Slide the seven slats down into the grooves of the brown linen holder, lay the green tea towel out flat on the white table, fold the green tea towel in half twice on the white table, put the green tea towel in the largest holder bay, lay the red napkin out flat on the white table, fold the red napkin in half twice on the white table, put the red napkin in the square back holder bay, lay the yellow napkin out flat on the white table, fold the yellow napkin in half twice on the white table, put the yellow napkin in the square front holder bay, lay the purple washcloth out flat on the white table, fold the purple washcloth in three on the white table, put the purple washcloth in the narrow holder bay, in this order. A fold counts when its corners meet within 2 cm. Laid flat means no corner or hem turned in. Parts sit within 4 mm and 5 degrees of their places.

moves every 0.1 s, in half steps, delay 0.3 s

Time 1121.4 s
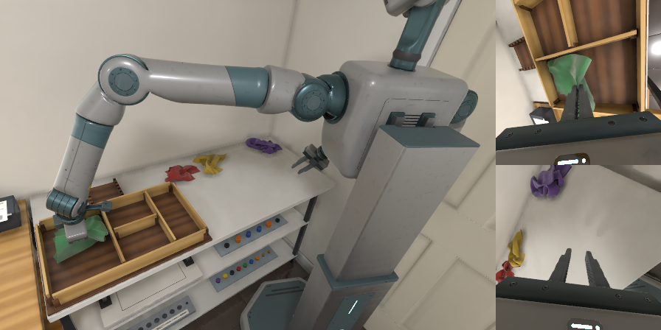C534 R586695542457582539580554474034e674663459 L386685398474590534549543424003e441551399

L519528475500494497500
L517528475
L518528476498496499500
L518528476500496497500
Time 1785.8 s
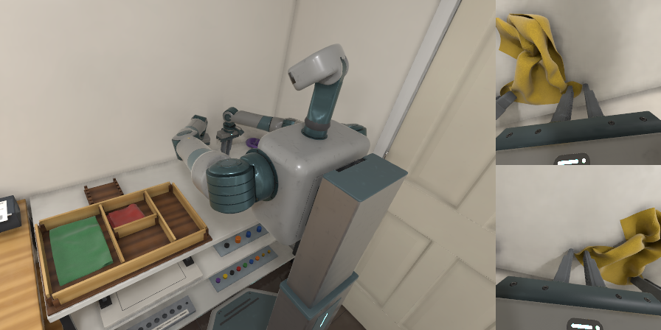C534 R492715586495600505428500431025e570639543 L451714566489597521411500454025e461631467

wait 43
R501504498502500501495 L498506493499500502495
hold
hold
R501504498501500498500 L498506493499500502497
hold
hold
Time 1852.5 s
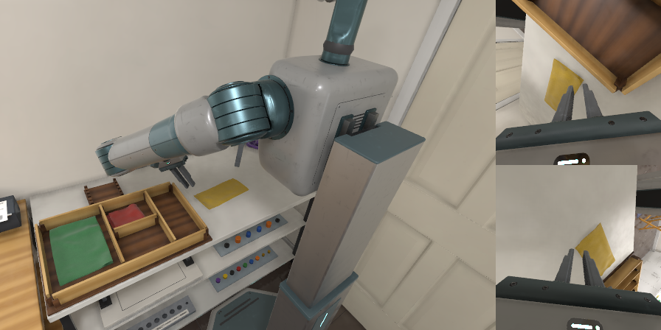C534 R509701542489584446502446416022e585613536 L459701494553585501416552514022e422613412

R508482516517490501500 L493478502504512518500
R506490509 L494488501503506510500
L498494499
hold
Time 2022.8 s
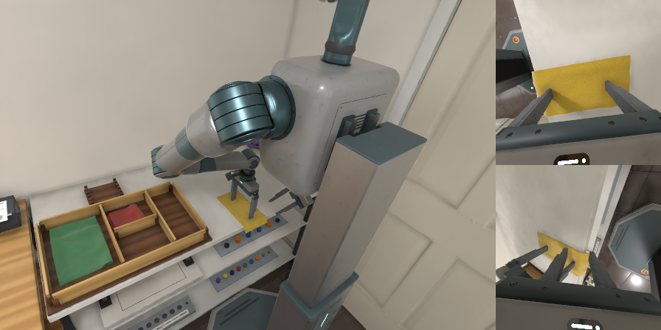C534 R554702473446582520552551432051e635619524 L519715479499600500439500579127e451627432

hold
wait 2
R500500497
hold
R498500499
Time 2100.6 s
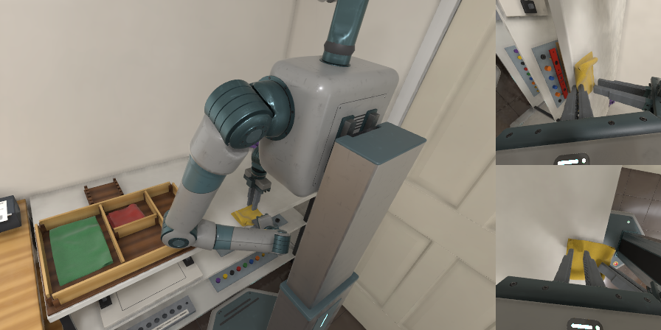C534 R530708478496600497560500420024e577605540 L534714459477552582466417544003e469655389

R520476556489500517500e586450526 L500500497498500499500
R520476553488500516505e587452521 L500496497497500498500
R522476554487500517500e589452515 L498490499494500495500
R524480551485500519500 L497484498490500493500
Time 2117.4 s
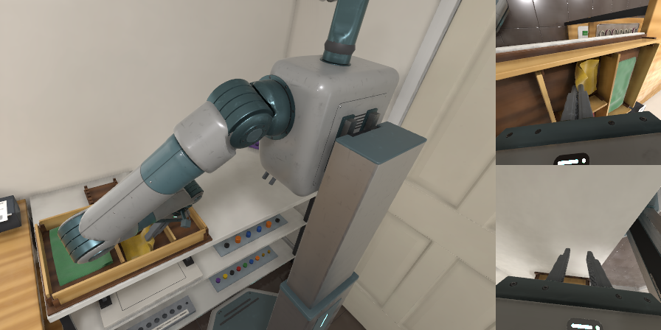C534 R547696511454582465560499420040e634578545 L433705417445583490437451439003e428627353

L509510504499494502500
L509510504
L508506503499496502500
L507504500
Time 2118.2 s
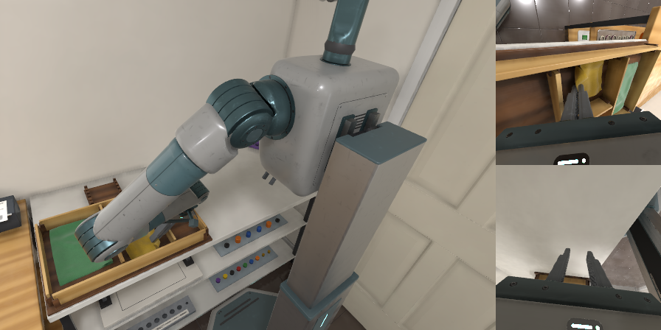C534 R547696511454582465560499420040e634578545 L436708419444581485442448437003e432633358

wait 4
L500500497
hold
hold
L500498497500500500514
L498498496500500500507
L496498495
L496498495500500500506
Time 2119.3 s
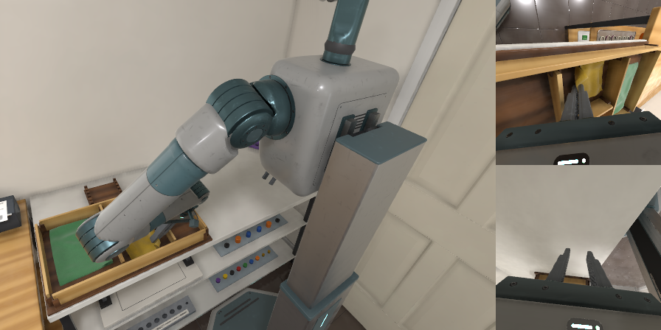C534 R547696511454582465560499420040e634578545 L437709419444581485443448437003e433633358

L495494494
L494494491500500500511
L494494491501500498500
L498496493502500497513
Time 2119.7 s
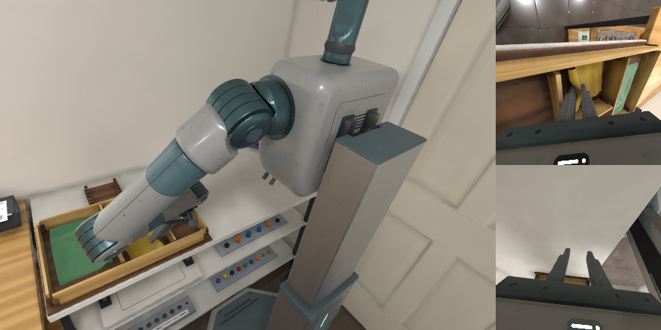C534 R547696511454582465560499420040e634578545 L436709419444581485442448437012e432633358

L500496497504502495500
L504496501506502492500
L506496502507502490500
L508496503508502489500
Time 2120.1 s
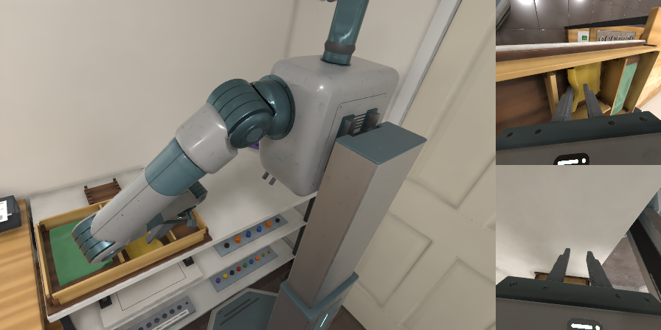C534 R547696511454582465560499420040e634578545 L435708418445582485442449436025e431632356

L508496503508504489500
L508496503510504487500
L508496503509504484500
L508498503509504484500
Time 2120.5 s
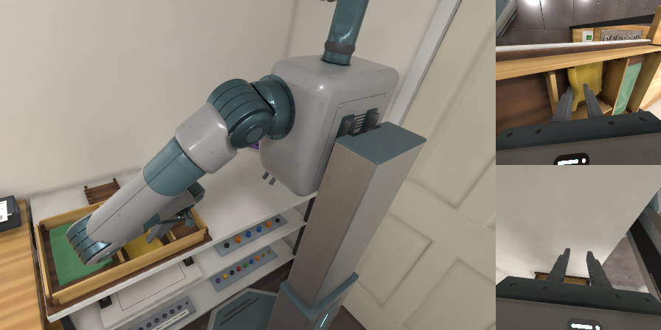C534 R547696511454582465560499420040e634578545 L436708418449585489439454435025e430630354

L508496506511504483500
L508496506511504483500
L506492505509504482500
L508488503506504482500
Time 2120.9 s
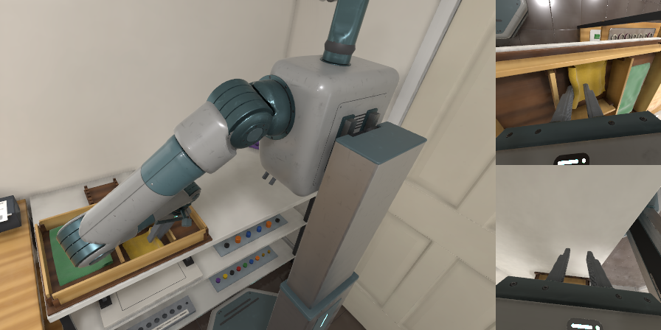C534 R547696511454582465560499420040e634578545 L437707419455589494434463435025e428627350

L506480502505504481500
L506474502502506481497e472464491
L503468500502506481500
L500462497499506482492
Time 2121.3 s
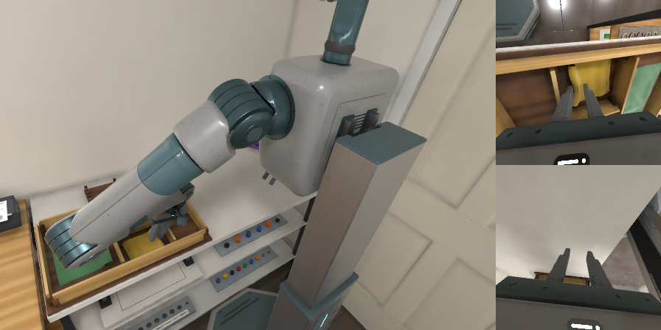C534 R547696511454582465560499420040e634578545 L439706420465594500429473435025e425622346

L498456493499504482500
L496454489497504480494
L497454488497504480500
L497456488498504483500
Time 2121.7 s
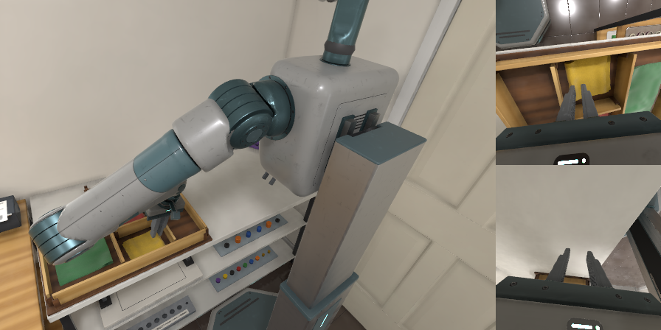C534 R547696511454582465560499420040e634578545 L439701421475597502425482437014e421616344

L498464489498502486500
L499472492500502490500
L498482496500500493500
L500492497500500497503
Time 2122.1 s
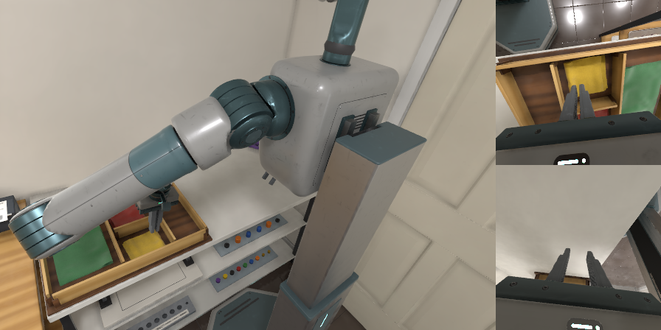C534 R547696511454582465560499420040e634578545 L438694419485599501422489439007e417608341

L501498498498500499503
L501498498500500500497
hold
hold
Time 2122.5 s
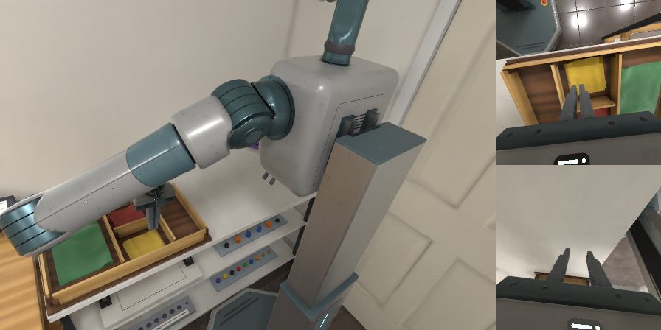C534 R547696511454582465560499420040e634578545 L438690418490600501421493439009e415605339

hold
hold
L499500494498504499506
L496500492497512500511
L491500488494522501500
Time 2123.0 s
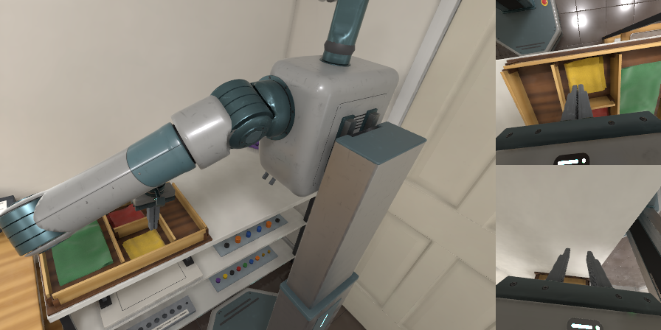C534 R547696511454582465560499420040e634578545 L438690418490600501421493439002e415605339

L488500486493532500508
L485500483491538498500
L482500484491542498508
L483502482490544500500
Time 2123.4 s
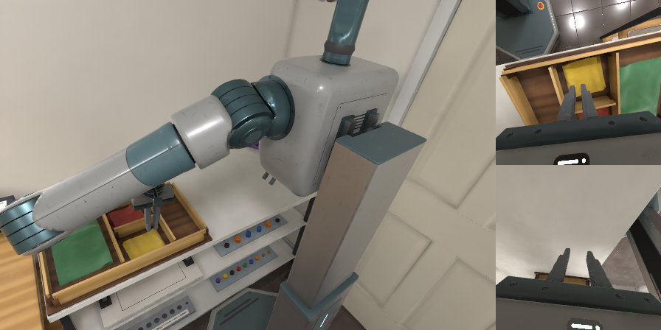C534 R547696511454582465560499420040e634578545 L437691417490600500416492446022e415604339

L482502481490544500507
L482502481490544500500
L482500481490544500508
L482502481490544500500
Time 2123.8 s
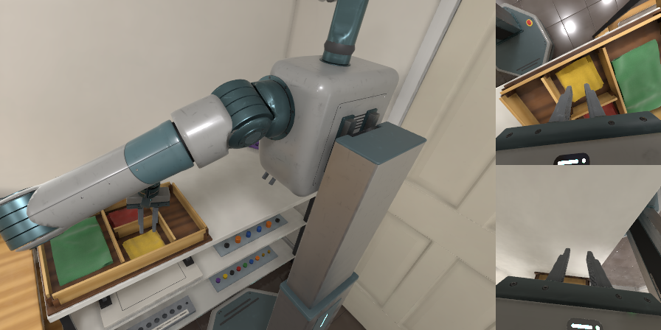C534 R547696511454582465560499420040e634578545 L434691414491600497406490468037e413601339

L481500483490544500506
L482502484490544500500
L483502482490546500504
L483504482490546500500
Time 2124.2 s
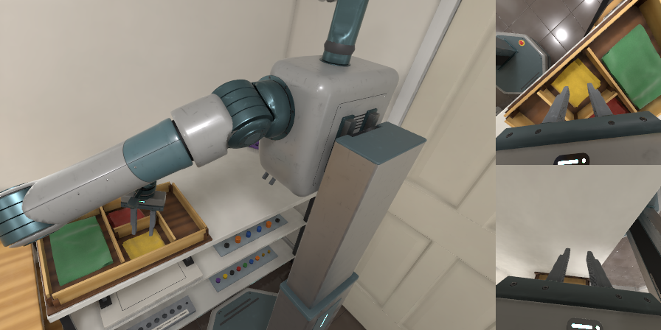C534 R547696511454582465560499420040e634578545 L431692411490599493401489494051e412599339

L483506482493546500503
L483506482493544500500
L483508482493544500503
L483508482493544500500
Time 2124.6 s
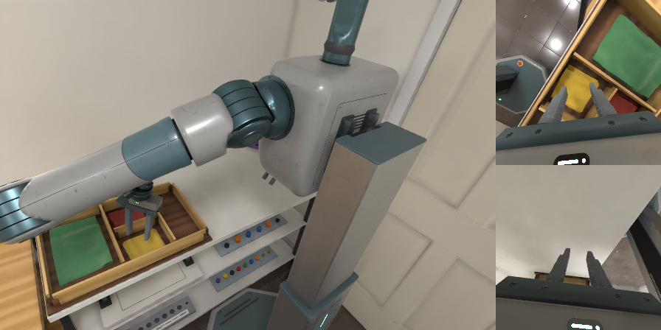C534 R547696511454582465560499420040e634578545 L428692409488599491403490521057e411597339

L482508484493544500503
L482508484493546502500
L482508484493546502503
L482508484494544501500
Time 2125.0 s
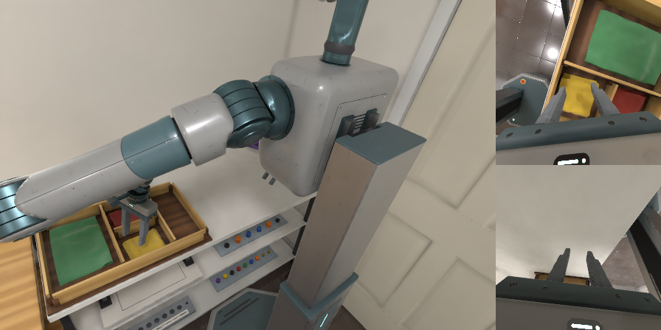C534 R547696511454582465560499420040e634578545 L425694406486598490412492546063e411595338

L483508482493542500500e494486501
L485510486493538500500
L488514489494532501500
L493520492497520500500
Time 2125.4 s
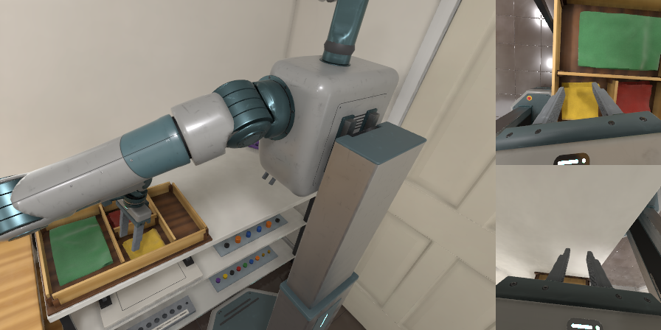C534 R547696511454582465560499420040e634578545 L422695404483598490425494566066e410593337

L499526494500512500505
L501530498500504500500
L501532498500502500496
L501532498
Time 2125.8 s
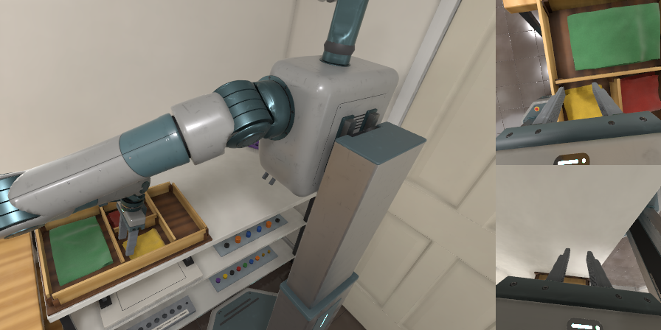C534 R547696511454582465560499420040e634578545 L420698402481598490439496579066e410592337

L501530498
L501524498
L501516498
L501508498
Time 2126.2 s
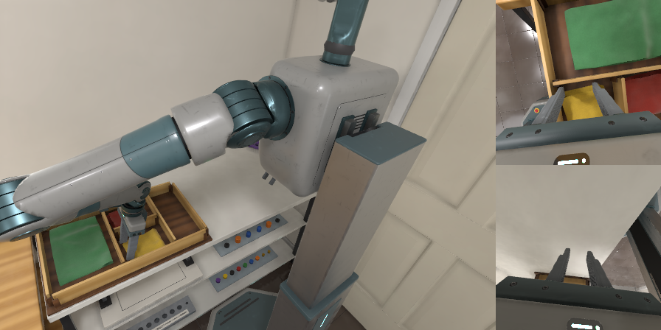C534 R547696511454582465560499420040e634578545 L420704401481598490441497580068e411594338

hold
hold
hold
L501500498
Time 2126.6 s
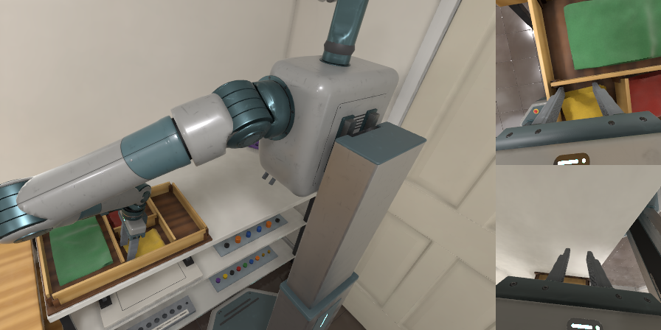C534 R547696511454582465560499420040e634578545 L420707401481598490441497580068e411596338

L501502498
L501506498
L503508500
L502510501
L502512501
L502512501
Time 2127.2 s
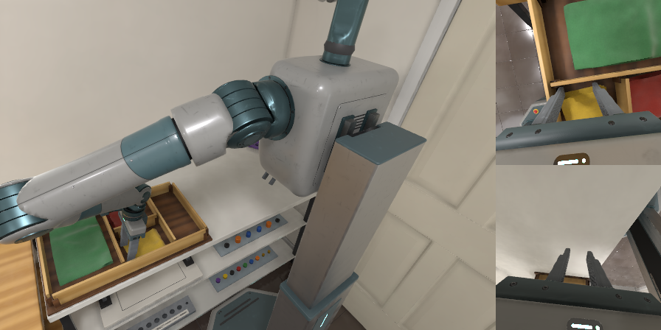C534 R547696511454582465560499420040e634578545 L420707401481598490441496580068e411597339

L502512501
L502510501
L502510501500498503500
L502508501
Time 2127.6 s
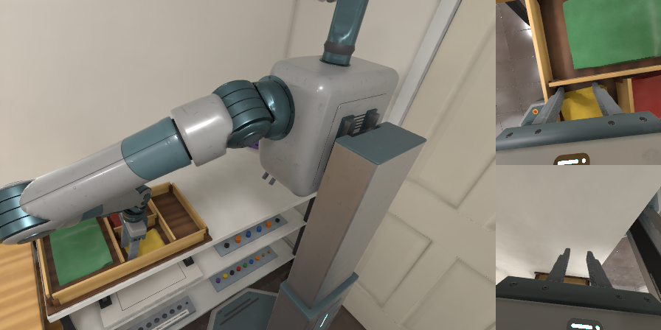C534 R547696511454582465560499420040e634578545 L420710402481598490441497580068e412598339

L501506498499500502505
L501504498500500500500
L501504498
L500504500502500501497
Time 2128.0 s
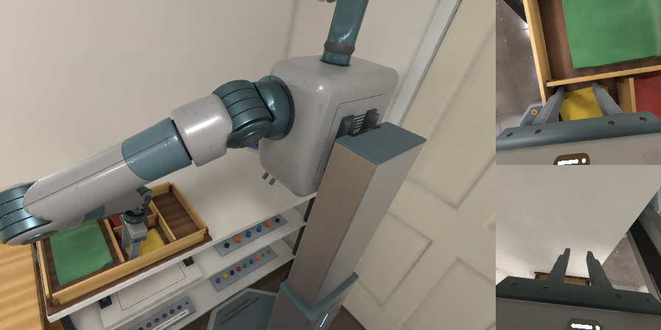C534 R547696511454582465560499420040e634578545 L420711402481598490440496580068e412600340

hold
L498504499502500501500
L498504499502500501504
hold
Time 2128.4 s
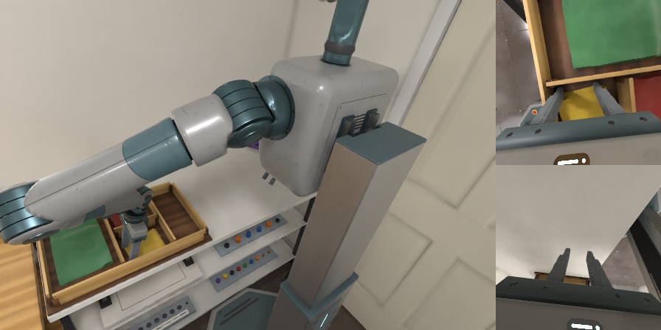C534 R547696511454582465560499420040e634578545 L420711402481598490440497580070e412600341

L499504502502500501504
hold
L498504499
L497504500
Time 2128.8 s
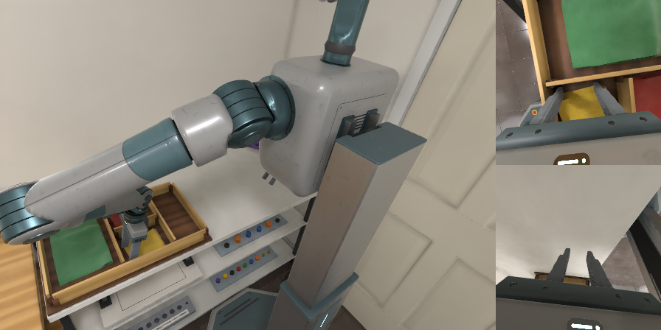C534 R547696511454582465560499420040e634578545 L420711402481598490440497580074e412600341

L497504500502500501503
hold
L497504500
hold
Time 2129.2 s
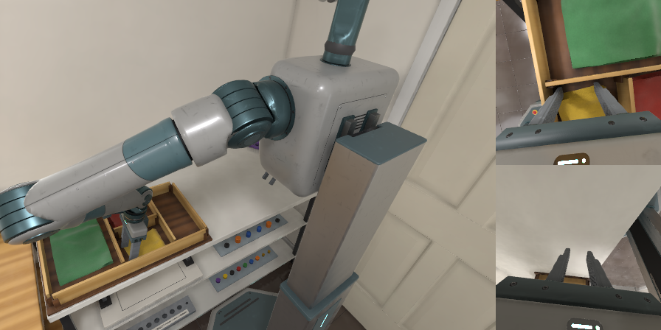C534 R547696511454582465560499420040e634578545 L420711403481598489440497580075e412600341

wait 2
L497504500503500502505
L499504502503500502503
hold
L500506500502502501500
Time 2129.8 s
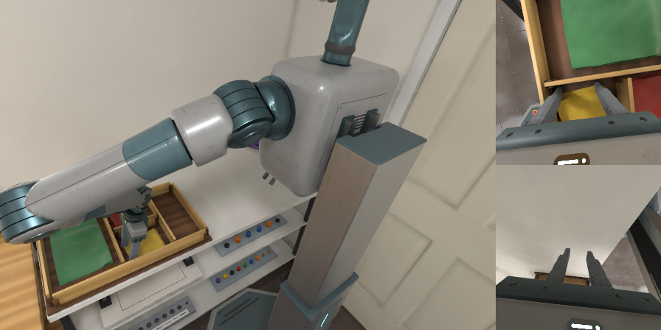C534 R547696511454582465560500420040e634578545 L419712403481598489440497580078e412600341

L499506502503502500500
L499506502503502500503
L499506502
L498508503503502502504
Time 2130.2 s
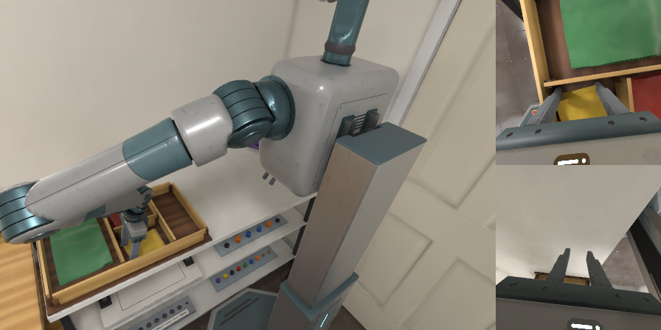C534 R547696511454582465560499420040e634578545 L419711403481598489441497581081e412600341

hold
hold
hold
L499508502503500502503
